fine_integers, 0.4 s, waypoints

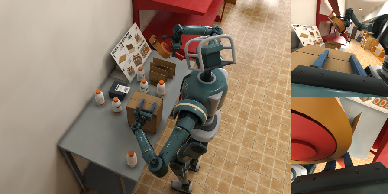R 333 -345 1141, 9 5 -99, 49 -87 0, 22. L 333 112 1107, 5 -100 -1, -100 -5 0, 66. Base. Camera -60 1055 2432, 25 -57 -78, -92 -39 -1
33251,-34548,114142,-30150,-7853,-1549,2187,33331,11186,110655,12564,-11964,12396,6599,0,0,0

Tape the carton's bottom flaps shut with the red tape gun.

33359,-33042,114474,-29958,-8159,-1946,42,33367,11257,110457,12597,-11996,12399,6607,0,-17,0
